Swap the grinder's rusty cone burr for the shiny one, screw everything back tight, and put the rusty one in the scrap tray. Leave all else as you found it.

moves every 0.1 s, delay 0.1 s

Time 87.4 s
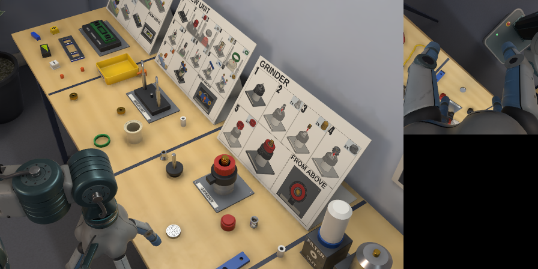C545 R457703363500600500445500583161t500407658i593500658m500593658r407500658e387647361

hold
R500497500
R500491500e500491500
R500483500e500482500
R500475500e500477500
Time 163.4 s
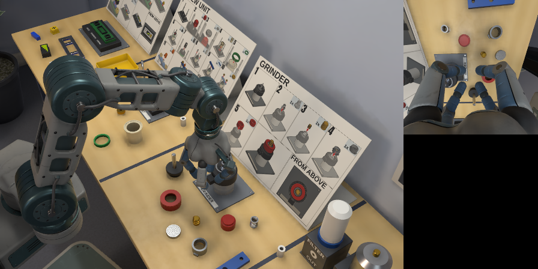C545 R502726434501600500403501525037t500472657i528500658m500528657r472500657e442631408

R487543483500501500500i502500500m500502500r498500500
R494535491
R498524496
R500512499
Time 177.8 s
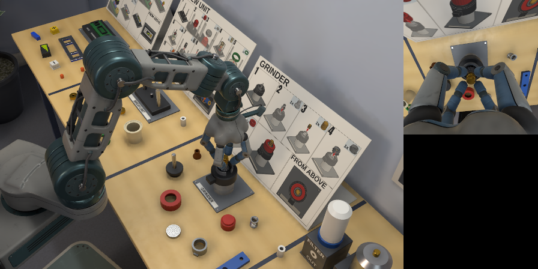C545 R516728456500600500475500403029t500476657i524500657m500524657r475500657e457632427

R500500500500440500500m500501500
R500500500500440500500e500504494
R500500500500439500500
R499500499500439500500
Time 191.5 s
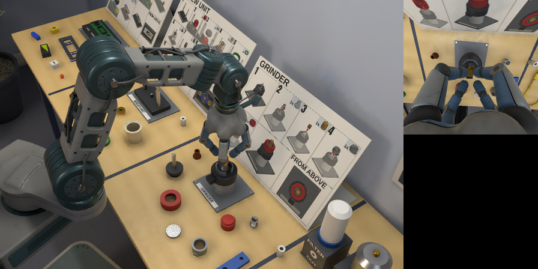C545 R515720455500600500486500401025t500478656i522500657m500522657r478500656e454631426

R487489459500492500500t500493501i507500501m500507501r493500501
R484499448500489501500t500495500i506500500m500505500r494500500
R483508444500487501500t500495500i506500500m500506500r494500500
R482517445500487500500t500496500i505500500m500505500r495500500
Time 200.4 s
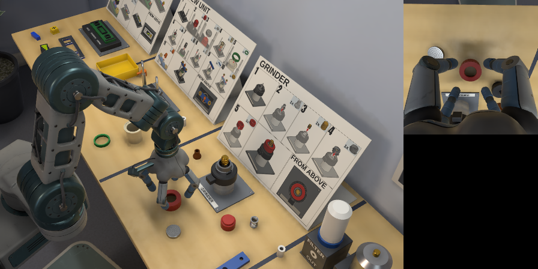C545 R478746442500600500521500598080t500451658i549500658m500549658r451500658e438629413

R500509500t500503499i496500499m500496499r504500499
R500519499t500507499i489500498m500489498r511500498
R500522499t500502500i498500500m500497500r502500500
R500518500t500506500i491500499m500491499r509500499
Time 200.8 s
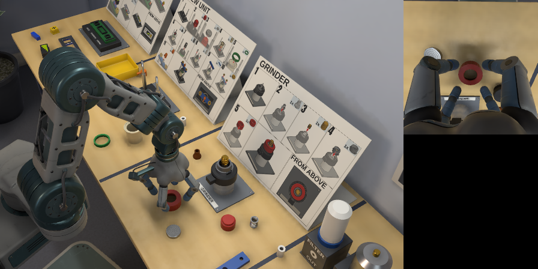C545 R478751442500600500521500598070t500455657i544500657m500543657r457500657e441630415

R500511500t500504501i497500501m500497501r503500501
R500505500t500511501i489500501m500489501r511500501
Rt500511500i490500501m500491501r510500501
Rt500507498i491500498m500490498r509500498
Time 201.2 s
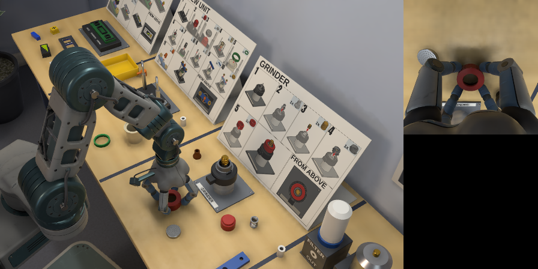C545 R478755442500600500521500598055t500462658i537500658m500537658r463500658e444632417

Rt500511495i483500493m500483493r517500493
Rt500515493i475500489m500475489r525500489
Rm500477490r524500490
R500494499i477500490m500477490r523500490
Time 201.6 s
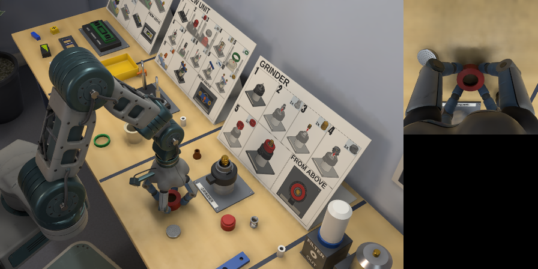C545 R478755442500600500521500598052t500464657i536500657m500535657r465500657e444632417

R500484499500499500500
R502470501500491500500
R506458503500477500500
R514451505500464500500
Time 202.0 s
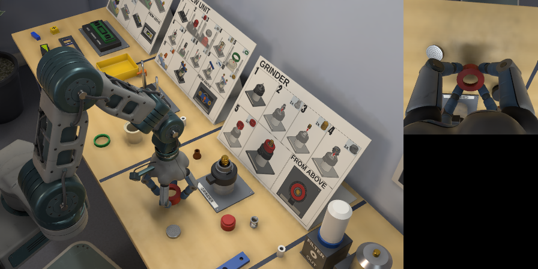C545 R479746442500600500512500599052t500464657i536500657m500535657r465500657e440629414

R521448508499454500500
R530450512499448500500
R537455515499447500500
R544463516499447500500
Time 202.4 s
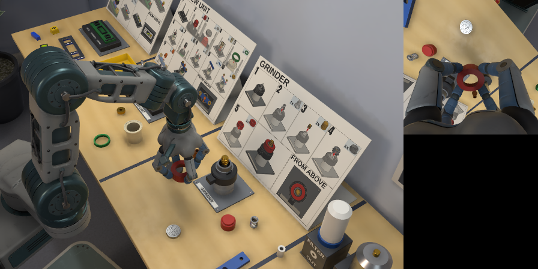C545 R489725446501600500448500585052t500464657i536500657m500535657r465500657e435627410

R549470517499447500500
R547480517500453500500e534513519
R541492516500463500500e533514518
R531504511500475500500e527512515
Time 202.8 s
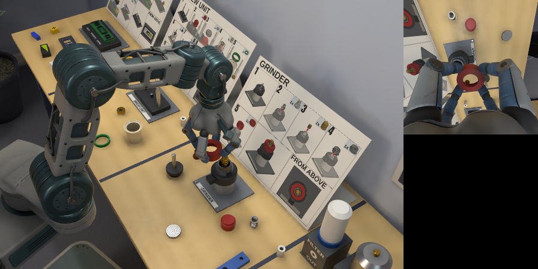C545 R508714453500600500405500531052t500464657i535500657m500535657r465500657e446630417

R520515508500486499500e519510511
R511522504
R504524502500499499500
R501525501
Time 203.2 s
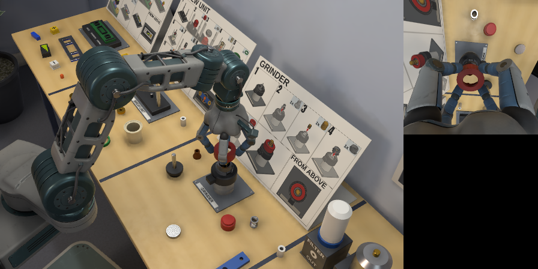C545 R516721456500600500401500513052t500464657i535500657m500535657r465500657e455634422

R500525501
R500521500
R500514500
R500508500
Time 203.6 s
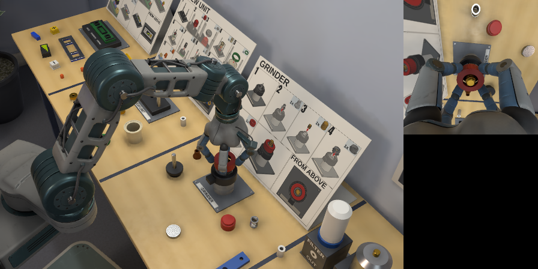C545 R516730456500600500401500513052t500464657i535500657m500535657r465500657e457636424

hold
hold
R500500500500524499500
R500500500500548499500
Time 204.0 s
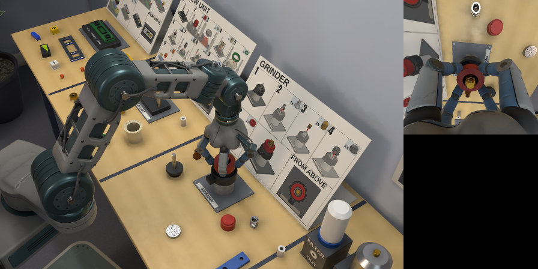C545 R516732456500600500401500517052t500464657i536500657m500535657r465500657e458637424

R500500500500559500500
R501500500500559500500
R501500500500560500500t500514496m500477490e501500500
R500500500500560500500
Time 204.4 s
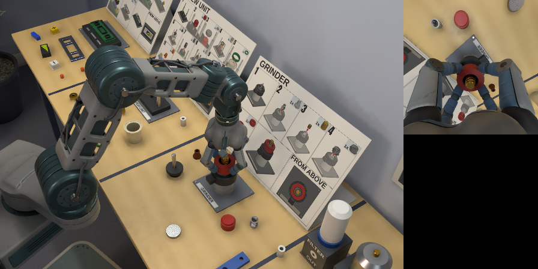C545 R516732456500600500447500585052t500464657i536500657m500535657r465500657e458636425

R500500499500560500500
R500500500500559500500
R500500499500559500500
R500500499500560500500
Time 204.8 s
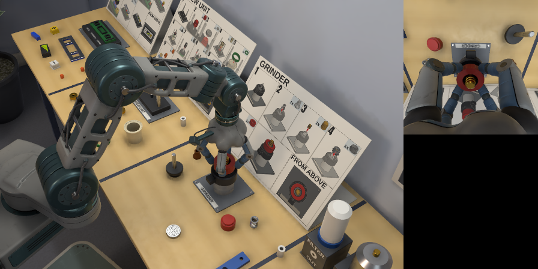C545 R516732456501600500531500595052t500464657i535500657m500535657r465500657e458635425

R500500499500560500500e501501501
R500500499500559500500
R500500499500559500500
R500500499500560500500
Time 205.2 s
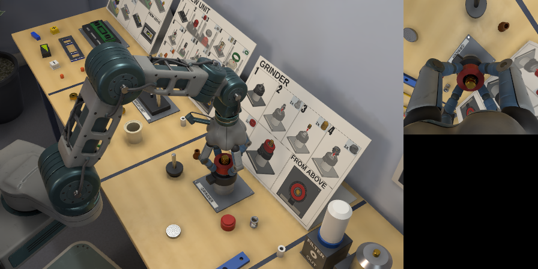C545 R516732456501600500593499538052t500464657i536500657m500535657r465500657e458635426

R500500499501560500500
R499500499501560500500
R499500499500559500500
R499500500500559500500e500499501
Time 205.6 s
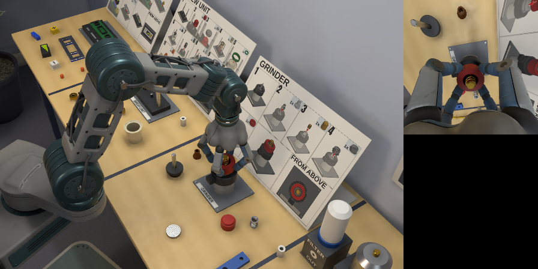C545 R516732456501600500588500453052t500464657i536500657m500535657r465500657e458633427

R499500500500560500500
R499500500501560500500
R499500500500560500500i476499490r523499490
R499500500500559500500
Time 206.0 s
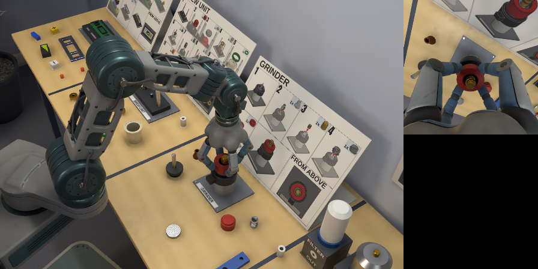C545 R516732456500600500520500402052t500463657i536500657m500534657r465500657e458632428

R500500500500559500500
R500500500500556500500t500510497i482499493m500483493r518499493e499499502
R500500500500537500500t500503499i494500498m500494498r506500498
R500500500500516500500t500499500i501500500m500501500r499500500
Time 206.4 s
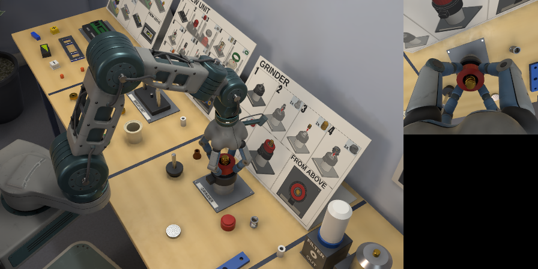C545 R515732456500600500443500418053t500463657i536500657m500535657r464500657e458631430

R500500500500506500500t500497500i503500500m500503500r497500500
R500500500500499500500t500495500i505500500m500505500r496500500
R500500500500477500500t500493500i507500500m500508500r493500500
R500500500500454500500t500496500
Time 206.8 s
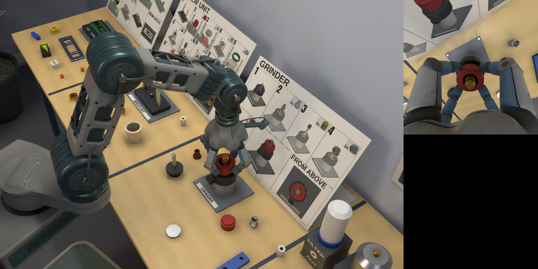C545 R516732456500600500440500420062t500459657i540500657m500539657r460500657e458632430

R500500500500442500500
R500500500500440500500
R500499500500439500500
R500499500500439500500e500503493
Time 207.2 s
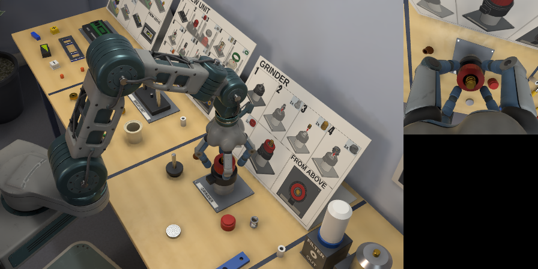C545 R515732456500600500519500402070t500456657i544500657m500545657r455500657e458632429

R500500500500440500500
R500500500500440500500
R500500501500440500500
R500499500500440500500
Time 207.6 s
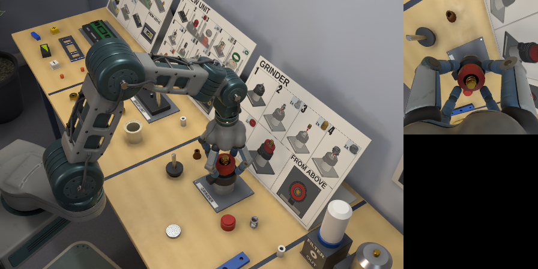C545 R515732456500600500588500452070t500456657i545500657m500545657r455500657e458633427

R500499500500440500500
R500500500500440500500
R500500500500440500500e501505496
R500500500500440500500
